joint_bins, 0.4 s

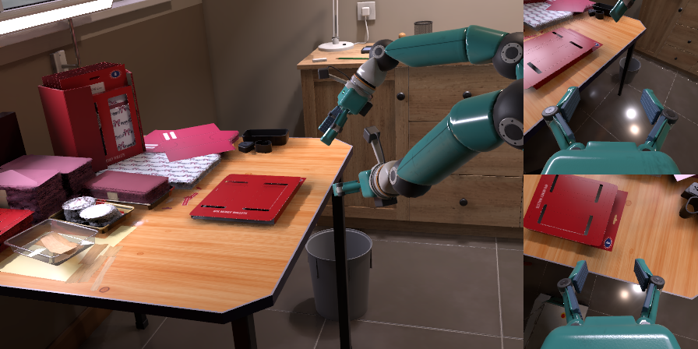R joints 17 30 62 6 50 137, 667 -389 110, 61 18 -77, 28 -96 0, 76. L joints -32 40 105 141 17 14, 549 -187 71, 53 -75 -41, -82 -58 0, 96. Torso joints 295. Camera 338 927 563, 33 -87 -37, -94 -32 -10

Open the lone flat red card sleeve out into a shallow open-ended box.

130 120 138 129 125 126 255 128 128 128 128 128 128 255 128
